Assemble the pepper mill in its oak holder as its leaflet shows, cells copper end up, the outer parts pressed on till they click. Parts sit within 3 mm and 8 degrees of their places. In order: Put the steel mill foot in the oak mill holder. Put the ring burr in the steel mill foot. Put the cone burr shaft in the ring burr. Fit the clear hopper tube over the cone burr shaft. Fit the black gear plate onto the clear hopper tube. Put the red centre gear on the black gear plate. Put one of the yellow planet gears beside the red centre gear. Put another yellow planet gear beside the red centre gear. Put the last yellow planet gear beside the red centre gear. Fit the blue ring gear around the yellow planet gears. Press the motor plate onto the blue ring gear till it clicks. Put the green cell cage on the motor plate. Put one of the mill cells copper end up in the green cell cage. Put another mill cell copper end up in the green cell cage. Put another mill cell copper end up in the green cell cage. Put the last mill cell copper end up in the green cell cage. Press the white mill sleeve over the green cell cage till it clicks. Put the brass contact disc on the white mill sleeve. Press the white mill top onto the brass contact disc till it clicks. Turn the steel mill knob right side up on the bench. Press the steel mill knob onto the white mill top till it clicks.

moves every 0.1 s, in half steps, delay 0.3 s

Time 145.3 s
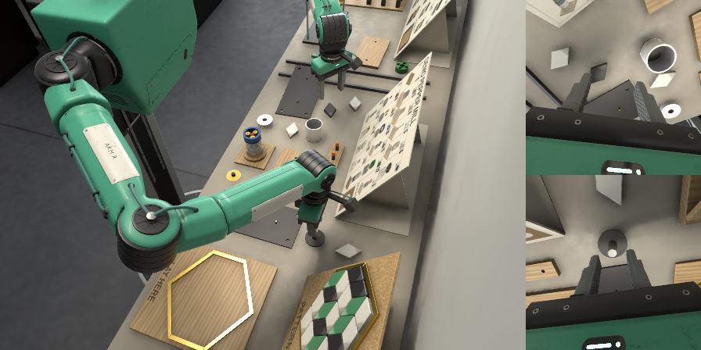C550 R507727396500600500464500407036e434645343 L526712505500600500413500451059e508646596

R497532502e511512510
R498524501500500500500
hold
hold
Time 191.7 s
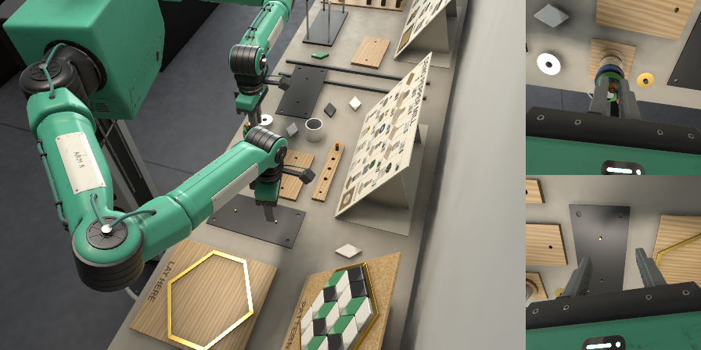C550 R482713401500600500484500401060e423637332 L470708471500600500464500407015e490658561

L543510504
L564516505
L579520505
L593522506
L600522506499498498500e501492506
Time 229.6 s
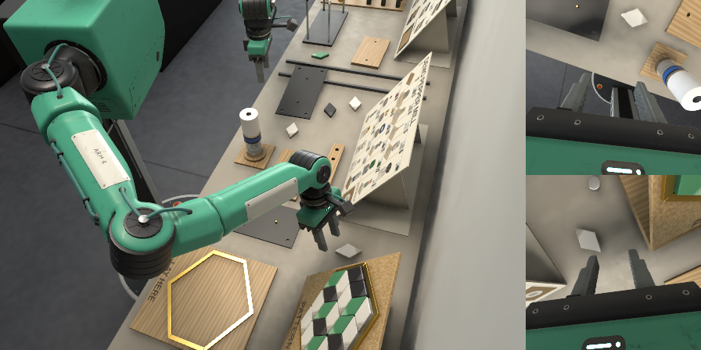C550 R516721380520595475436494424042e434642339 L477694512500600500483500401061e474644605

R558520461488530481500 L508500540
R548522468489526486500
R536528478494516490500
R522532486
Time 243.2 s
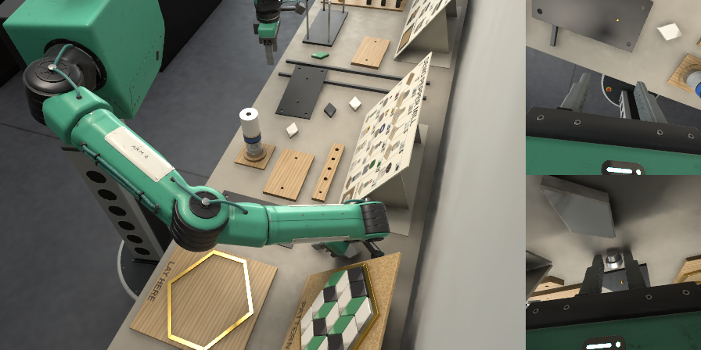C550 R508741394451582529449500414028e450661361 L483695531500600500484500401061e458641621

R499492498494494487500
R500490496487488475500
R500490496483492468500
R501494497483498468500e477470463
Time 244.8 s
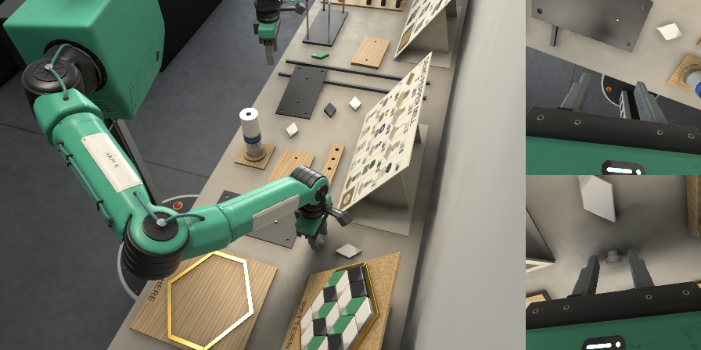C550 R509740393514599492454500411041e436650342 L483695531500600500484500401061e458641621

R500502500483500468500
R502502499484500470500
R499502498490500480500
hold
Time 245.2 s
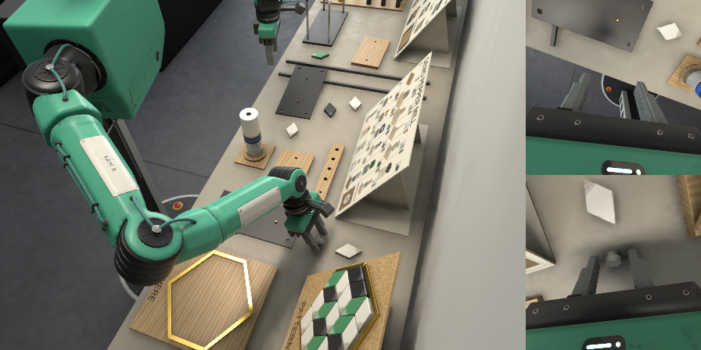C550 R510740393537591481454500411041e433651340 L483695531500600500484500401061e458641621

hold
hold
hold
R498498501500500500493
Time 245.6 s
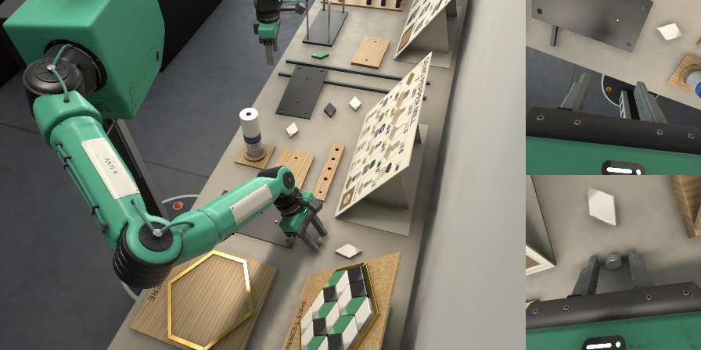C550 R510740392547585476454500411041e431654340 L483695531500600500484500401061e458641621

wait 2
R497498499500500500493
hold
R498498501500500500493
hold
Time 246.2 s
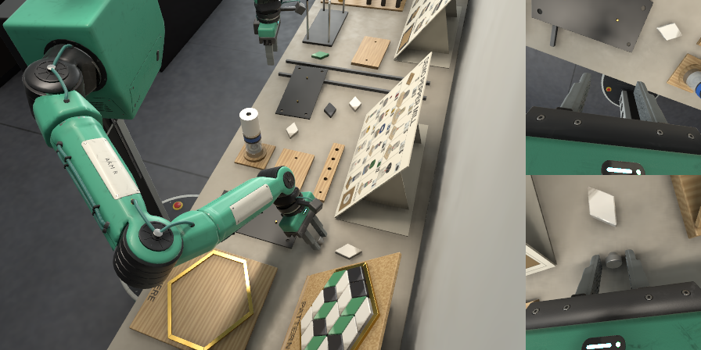C550 R510740393547585476454500411034e432654340 L483695531500600500484500401061e458641621

R500498500500500500493
hold
R497498499
hold
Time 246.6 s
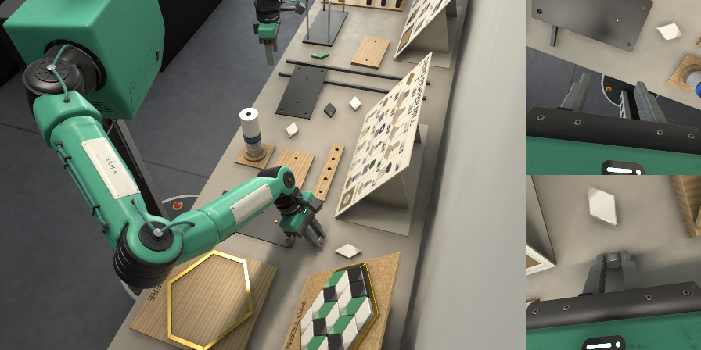C550 R510740393546585476454500411022e432654340 L483695531500600500484500401061e458641621

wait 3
R497496499
R497492499501500502500
R497490499507500512500
R497492499513500525500
R498494501516500530500
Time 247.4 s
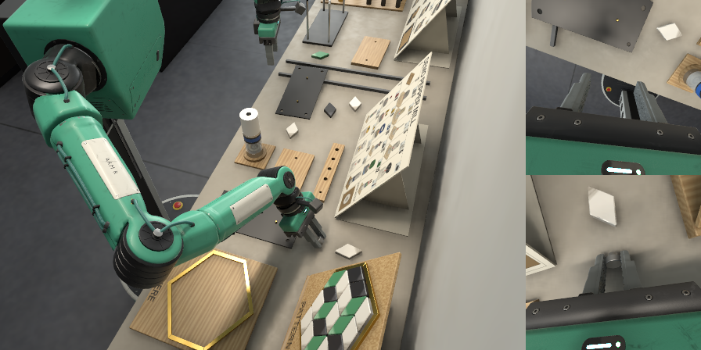C550 R510740393546585476454500411021e432654340 L483695531500600500484500401061e458641621

R497496502517500532500
R497498502517500534500
R496498500517500534500
R496498500516500533500
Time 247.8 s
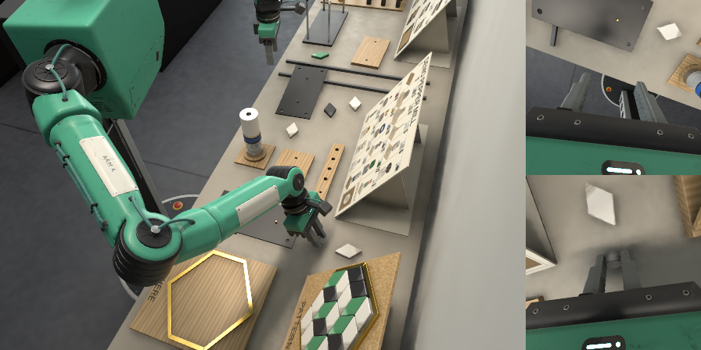C550 R510739393534592482454500411021e433651340 L483695531500600500484500401061e458641621

R496496500517500532500e522498517
R497498502517500532500
R497498499517500532500
R496500500517500534500
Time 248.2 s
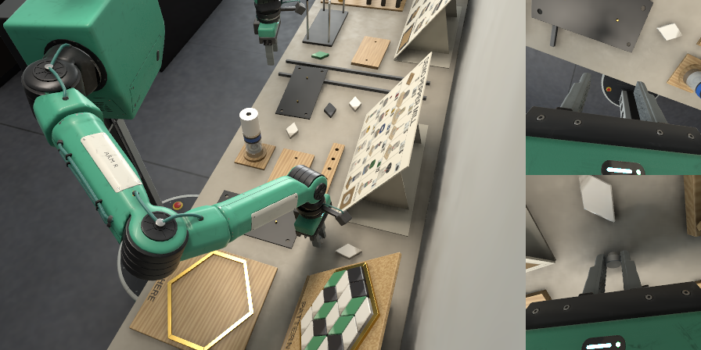C550 R509739393511599494454500411021e436649342 L483695531500600500484500401061e458641621

R497498502517500534500
R497498502516500533500
R496498500517500532500
R496498500517500532500
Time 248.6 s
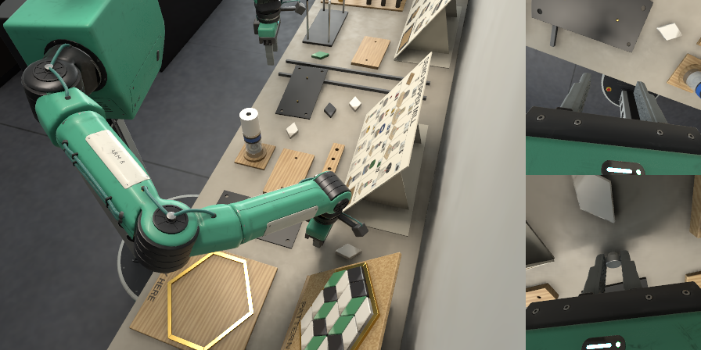C550 R509739393487599507454500411021e440650346 L483695531500600500484500401061e458641621

R496498500515500531500
R498500501509500518500
R498506501
R497506499500500500500
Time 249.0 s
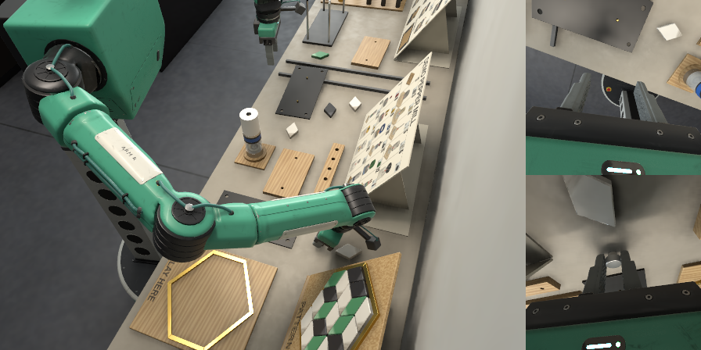C550 R509739393467593518454500411021e446654353 L483695531500600500484500401061e458641621

R497504499
R497502499
hold
hold
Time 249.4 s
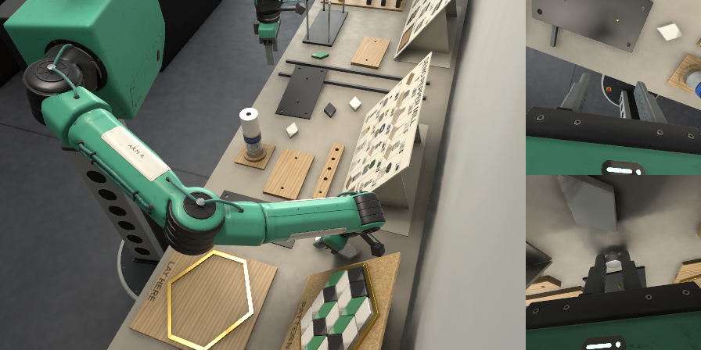C550 R509740393457587523454500411021e449657357 L483695531500600500484500401061e458641621

hold
R497498499
R497500499
hold
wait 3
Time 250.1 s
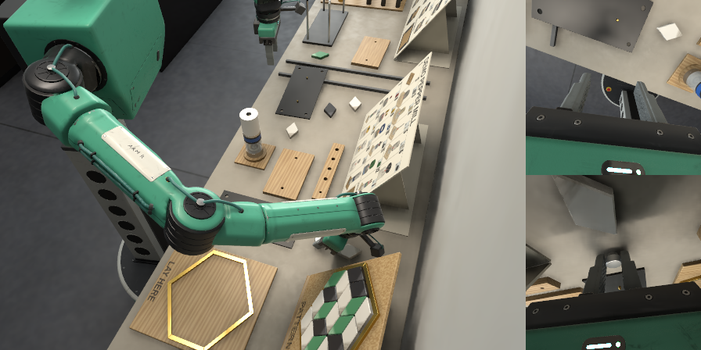C550 R509740393457587523454500411021e449657357 L483695531500600500484500401061e458641621

R497500499500500500521
hold
hold
hold
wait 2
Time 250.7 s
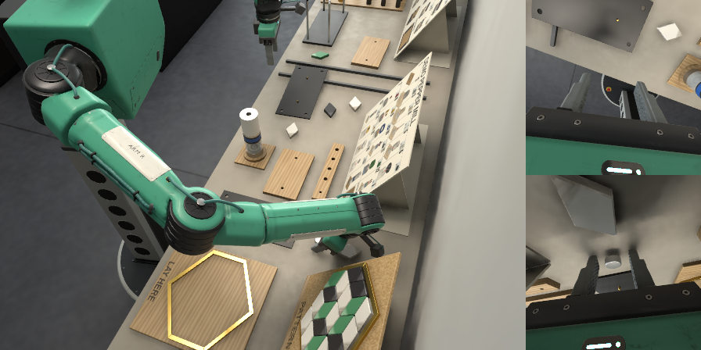C550 R509741393457587523454500411042e449657357 L483695531500600500484500401061e458641621

R497492499494500487500
R500488500487500475500
R497484499483500468500
R498486501484500467500
R500484500485500469500e475470468
R500484500485500469500
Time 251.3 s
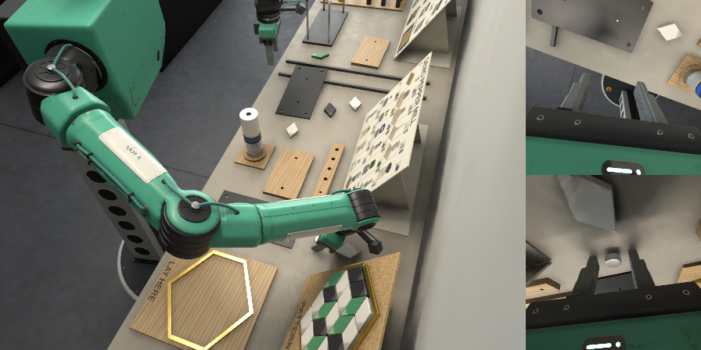C550 R509740393464591519454500411042e446655353 L483695531500600500484500401061e458641621

R500482500484500470500
R500484500485500472500
R500488500490500480500
hold
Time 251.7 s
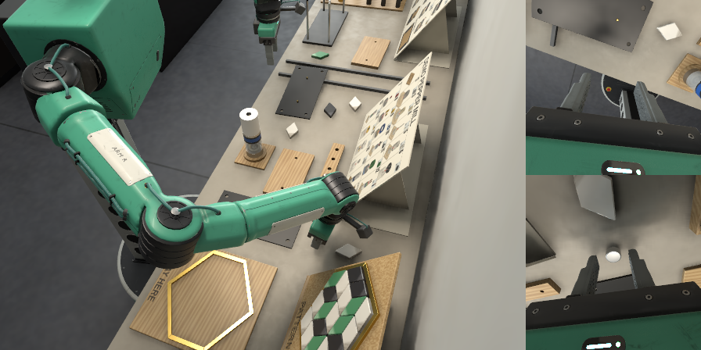C550 R509737393486599507454500411042e441649346 L483695531500600500484500401061e458641621

hold
hold
hold
R497508499
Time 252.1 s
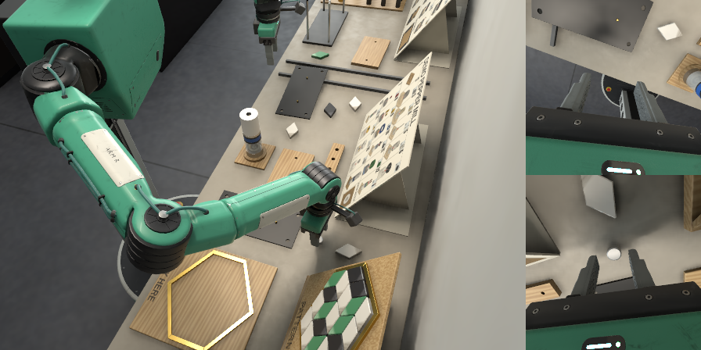C550 R509735393500600500454500411042e438646343 L483694531500600500484500401061e458641621

R496518498
R496522498
R497516499
R497508499
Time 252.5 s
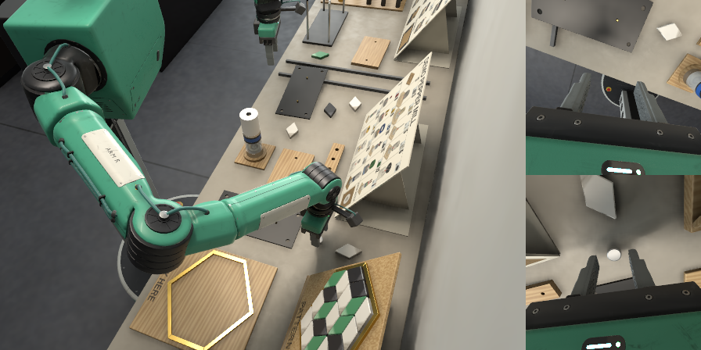C550 R509735393500600500454500411042e438646343 L483695531500600500484500401061e458641621

R497502499
hold
R498498501500500500460
R498498501500500500460
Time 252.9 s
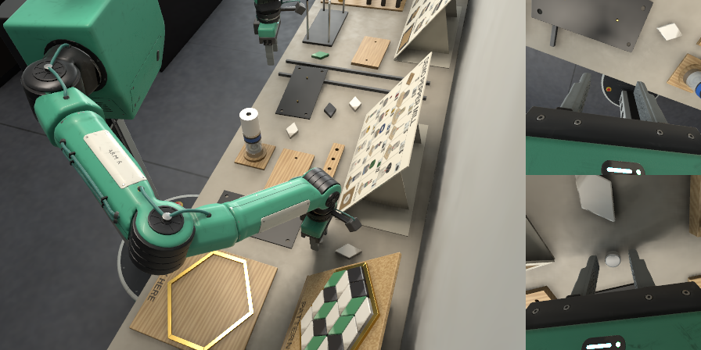C550 R509739393500600500454500411042e438648344 L483695531500600500484500401061e458641621

R497498499500500500472
R497498499
hold
hold
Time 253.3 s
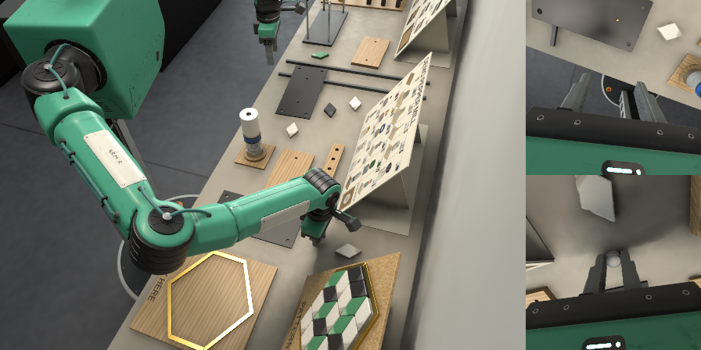C550 R509739393500600500454500411021e438648344 L483695531500600500484500401061e458641621

R498474501
R496448505
R489424521
R479416539500498500500
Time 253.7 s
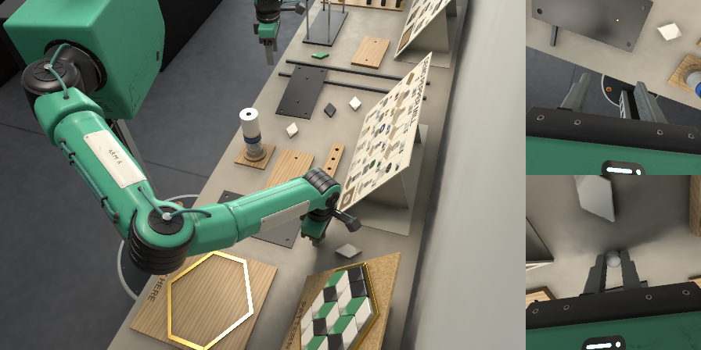C550 R509739393500600500454500411020e438648344 L483695531500600500484500401061e458641621

R466422563
R455436582500496500500e518470510
R448450591e525476517
R447456589501496502500e527484521
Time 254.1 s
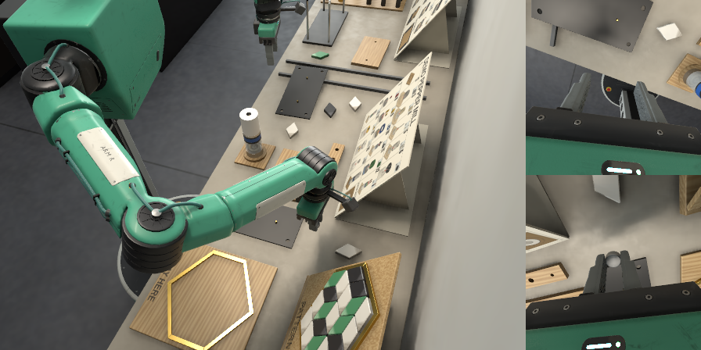C550 R507724398500600500455500411020e437643342 L483695531500600500484500401061e458641621

R447460589501496502500e529490524
R447458592501496502500e531494528
R447456592500496500500e538490535
R447456592500496500500 Le503496498
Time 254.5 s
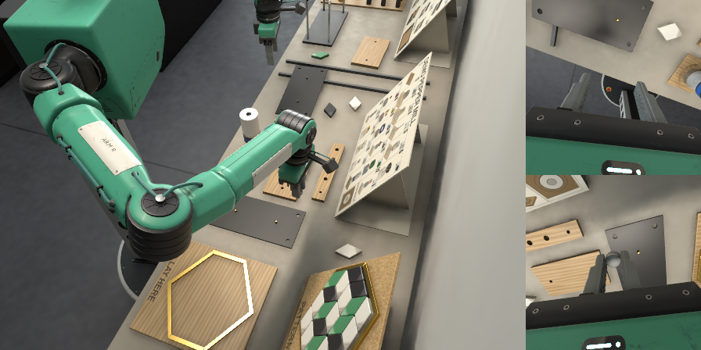C550 R496714417500600500457500410020e441638344 L483695531500600500484500401061e458641621

R447458592501496502500
R449454593501496502500
R447458592
R448454591502496499500
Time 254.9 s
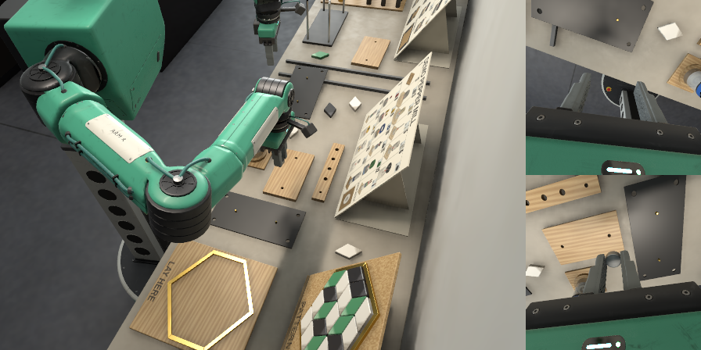C550 R486705436500600500459500409020e448635351 L483694531500600500484500401061e458641621

R447456589502496499500
R447460589500496500500
R450474583500496500500
R456492570
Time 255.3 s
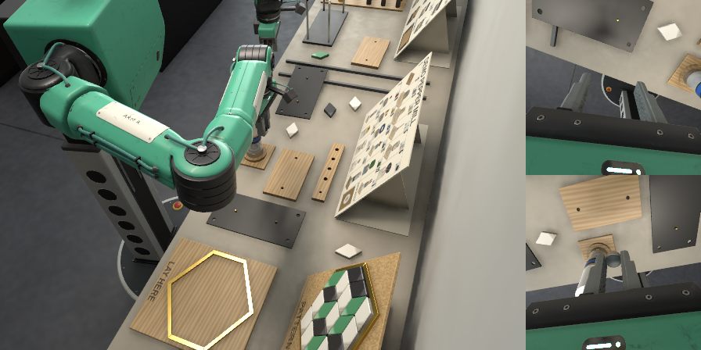C550 R476696456500600500462500408020e458632363 L483695531500600500484500401061e458640621

R473510543
R487522517
R494518501
R496506498
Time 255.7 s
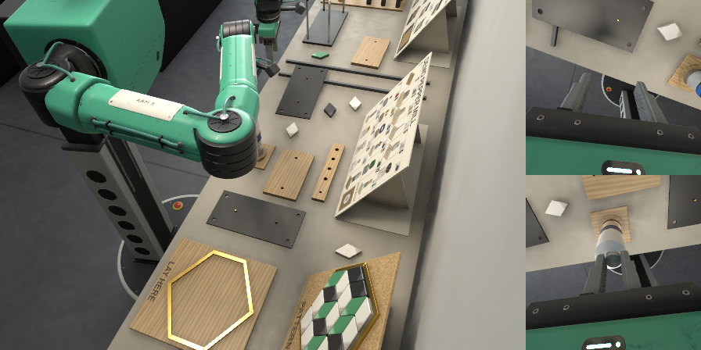C550 R467692472500600500464500407020e467630378 L483695532500600500484500401061e458640621

hold
hold
R499506498
R500512496
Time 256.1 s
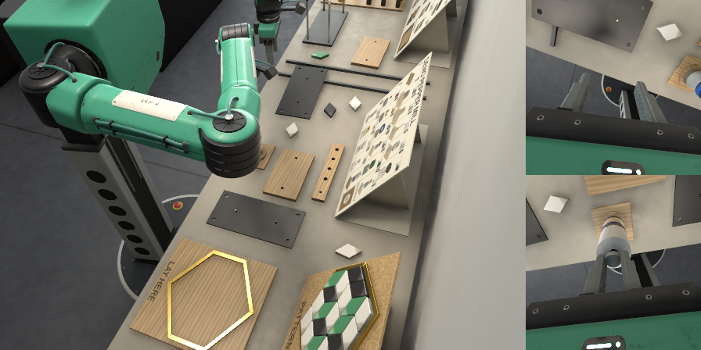C550 R466695473500600500464500407020e468632381 L483695531500600500484500401061e459640621

hold
hold
hold
hold
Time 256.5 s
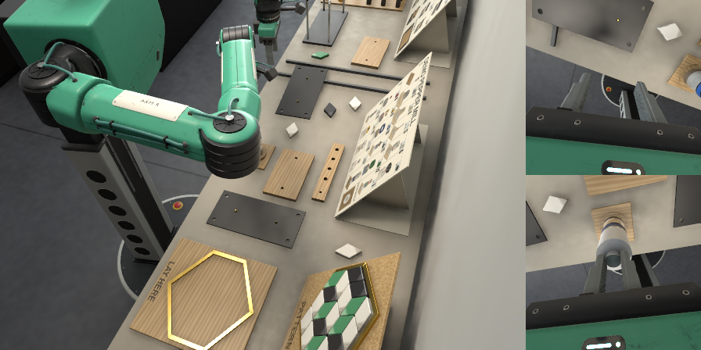C550 R466697473500600500464500407020e468633381 L483695531500600500484500401061e458640621

R496506498
R496512498
R496510498
hold
hold
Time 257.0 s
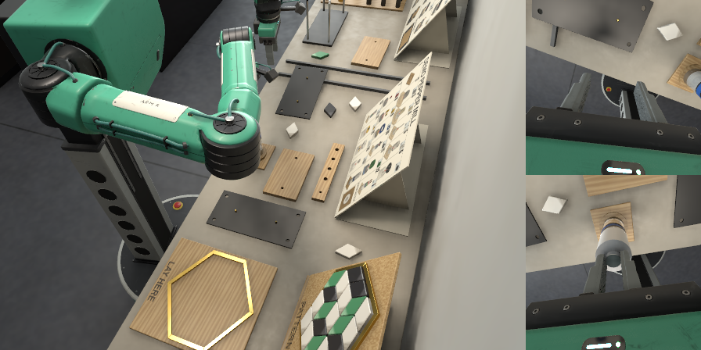C550 R466698473500600500464500407020e468633380 L483695531500600500484500401061e458640621

R498500497
R498498497
R496498498
R495496496
hold
R496496498
hold
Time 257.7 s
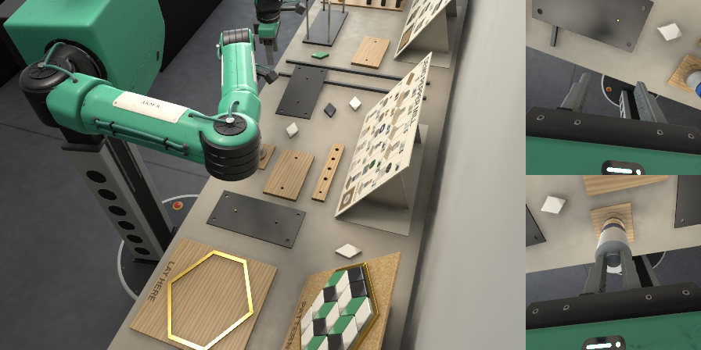C550 R466698473500600500464500407020e468634380 L483695531500600500484500401061e458640621

hold
R497498499
R499500498500500500515
R499500498500500500510
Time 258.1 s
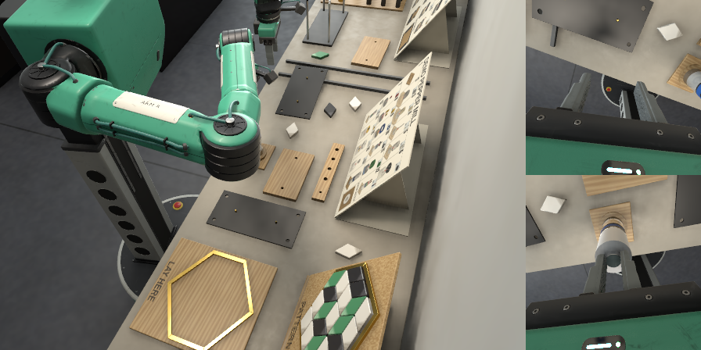C550 R466698473500600500464500407020e468634380 L483695531500600500484500401061e459640621

hold
hold
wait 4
R496500498
hold
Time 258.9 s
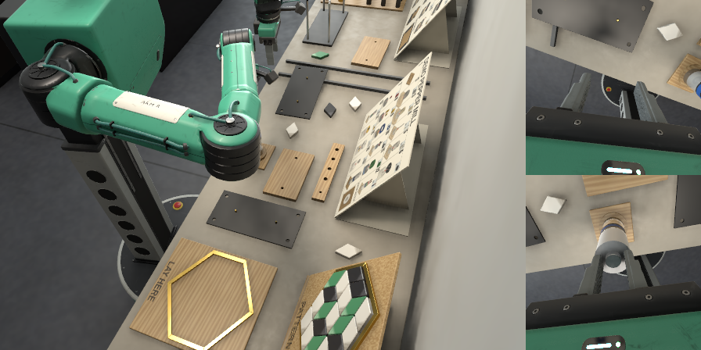C550 R466698473500600500464500407030e468634380 L483695531500600500484500401061e458640621

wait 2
R492486479500500500540
R487470456
R483454435
R479446421
R477442418
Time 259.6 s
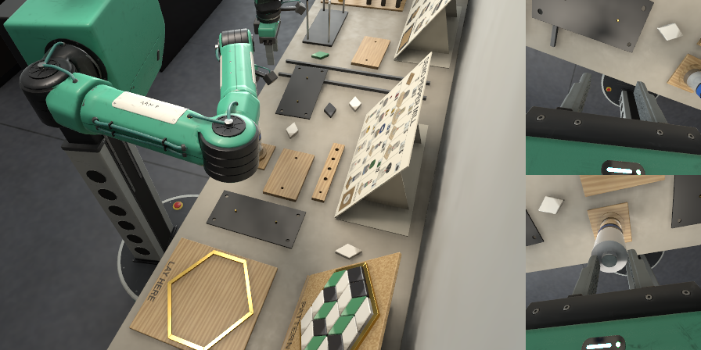C550 R465697470500600500464500407050e467634379 L483695531500600500484500401061e458640621

R477440422
R479450433e451466436
R483462447
R488478470
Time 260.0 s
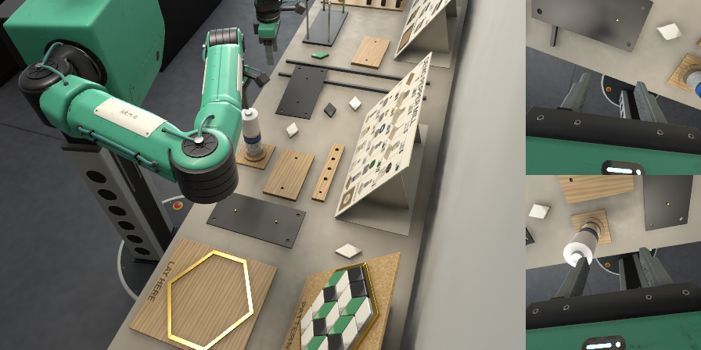C550 R461686455500600500464500407070e459628364 L483695531500600500484500401061e458640621

hold
hold
hold
hold
